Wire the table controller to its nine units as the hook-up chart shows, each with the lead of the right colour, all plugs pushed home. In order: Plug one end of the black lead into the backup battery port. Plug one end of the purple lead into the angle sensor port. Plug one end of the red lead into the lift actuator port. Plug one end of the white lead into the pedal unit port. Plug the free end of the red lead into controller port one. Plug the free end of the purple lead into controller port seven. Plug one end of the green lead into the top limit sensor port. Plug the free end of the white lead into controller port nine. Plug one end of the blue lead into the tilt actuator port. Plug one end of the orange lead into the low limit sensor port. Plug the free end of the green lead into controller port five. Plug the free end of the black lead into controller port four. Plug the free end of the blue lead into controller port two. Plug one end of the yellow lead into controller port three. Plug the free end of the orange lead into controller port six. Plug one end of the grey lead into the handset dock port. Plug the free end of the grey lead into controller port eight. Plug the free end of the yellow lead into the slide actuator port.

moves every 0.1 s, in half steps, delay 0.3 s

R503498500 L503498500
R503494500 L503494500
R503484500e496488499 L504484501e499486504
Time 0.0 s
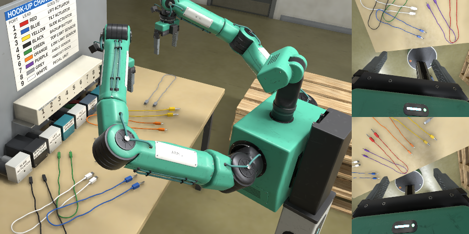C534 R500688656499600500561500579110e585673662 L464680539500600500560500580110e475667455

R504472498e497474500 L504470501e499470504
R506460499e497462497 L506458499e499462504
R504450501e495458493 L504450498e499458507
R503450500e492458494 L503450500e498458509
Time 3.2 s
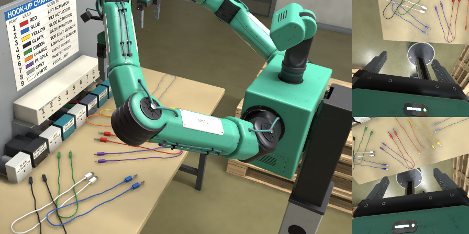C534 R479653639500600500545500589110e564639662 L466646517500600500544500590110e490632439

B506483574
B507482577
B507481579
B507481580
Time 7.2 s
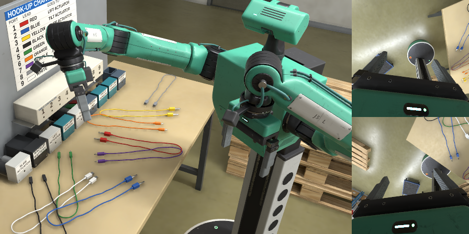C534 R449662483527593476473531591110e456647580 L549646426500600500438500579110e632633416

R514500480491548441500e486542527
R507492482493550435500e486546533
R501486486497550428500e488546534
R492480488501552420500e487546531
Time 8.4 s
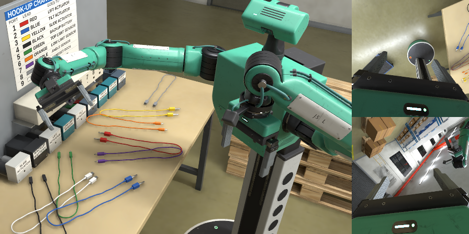C534 R439656474550505414575449541110e448673604 L549646426500600500438500579110e633633416

R383536549507532371500
R379558559503532370500
R383576567498532369500
R390594578494532368500
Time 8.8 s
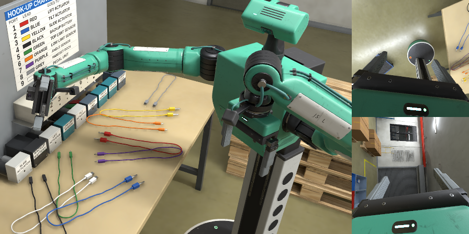C534 R415659482516479403507403522110e449682616 L549646426500600500438500579110e632632416

R402608585491532372500
R415622591489534372500
R433632598486538375500
R451642602483542378500e520518548
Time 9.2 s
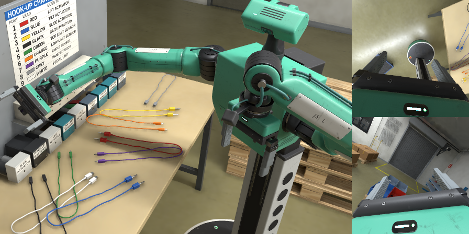C534 R387681500466487407421451536110e453691632 L549646426500600500438500579110e632632416

R468648603485546382500
R481650599489552387500
R493648585494556397500e505512507
R497634564503556414500e494508482
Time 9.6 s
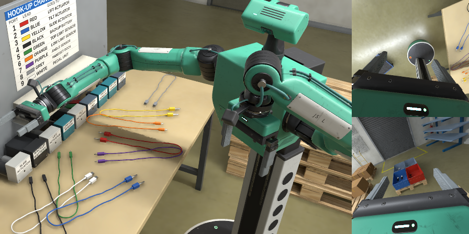C534 R375709520443516419424526559110e457694641 L549646426500600500438500579110e632632416

R497612544512552432500e484510459
R500592531519548446500e480510445
R505576525521546455500e480506440
R508560525523544462500e481504438
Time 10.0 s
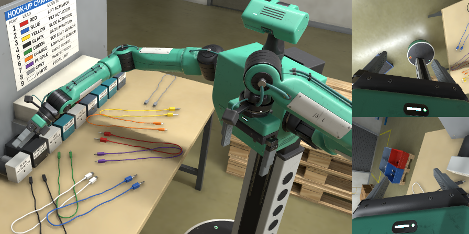C534 R373740537442558444489563577110e459696645 L549646427500600500438500579110e632632416

R514550527524544468500e483504439
R520538526523542472500e486504442
R522528523522540474500e489502444
R525520523521536478500e489500447
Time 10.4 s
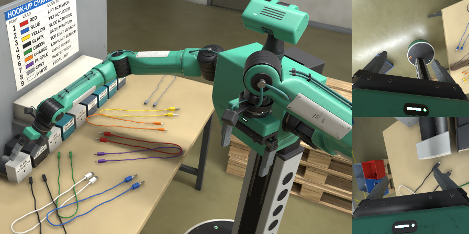C534 R374757542451583474537547580110e455697634 L549646426500600500438500579110e632632416

R525514523521534481500e491500451
R525506520520532485500
R524502517519528487500
R521498515517524488500
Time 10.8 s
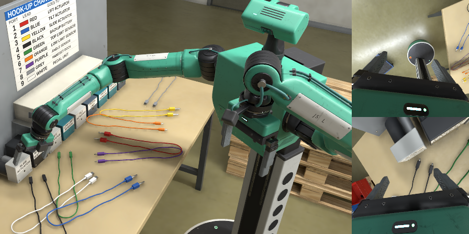C534 R379764548465594501567524570110e453697623 L549646426500600500438500579110e632632416

R521496512515522491500
R518494512512520495500
R515494510511516496500
R512494507508512496500
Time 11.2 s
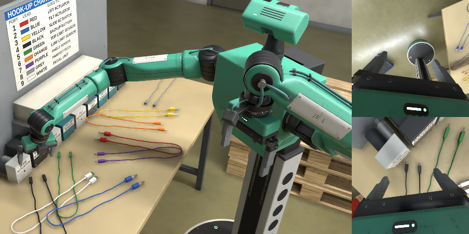C534 R384765551478595522583507555110e451697614 L549646426500600500438500579110e632633416

R509494505507508498500
R507496504504504498500
hold
hold
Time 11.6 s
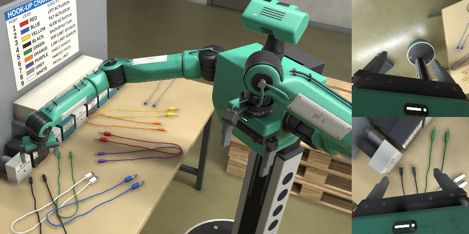C534 R387764553483594530588501547110e451697611 L549646426500600500438500579110e632633416

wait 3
R503496503
hold
hold
R503512500500500500460e500500487
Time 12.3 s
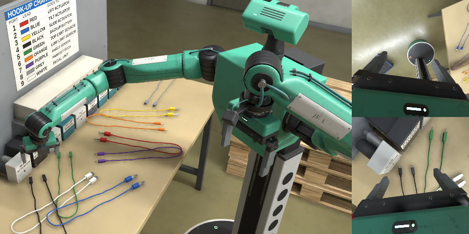C534 R387764553484594531589500546110e451697611 L549646426500600500438500579110e632633416

R504528501500500500460
R504536501500500500460
R503538503500500500460
R503538503500500500467
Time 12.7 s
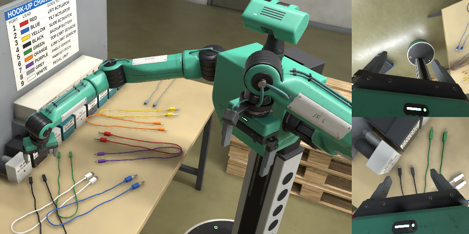C534 R387766553484594531589500546084e451697611 L549646426500600500438500579110e632632416

R504538501
R504538501
R502536501
R504538501
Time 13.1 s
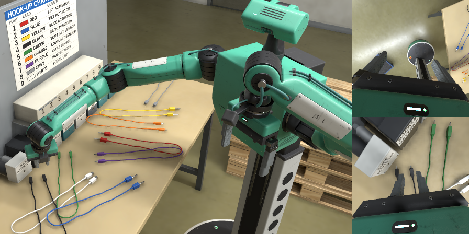C534 R388776553484594531589500546029e452702608 L549646426500600500438500579110e632632416

R504538501
R503538500
R502536501502500501500
R502526501
